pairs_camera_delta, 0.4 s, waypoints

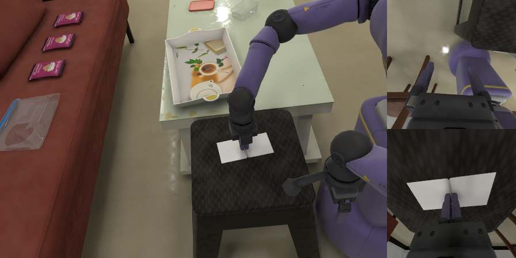R 145 47 943, 16 65 74, 98 -21 -2, 2. L 292 149 684, 16 65 75, -2 -75 66, 68. Camera 826, -16 -65 -74

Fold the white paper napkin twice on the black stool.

R: position x=-3 y=-10 z=-11 rotation rx=+0.0 ry=-0.3 rz=-0.1 grip=-2 | L: position x=+0 y=+0 z=+0 rotation rx=-0.2 ry=-0.1 rz=+0.1
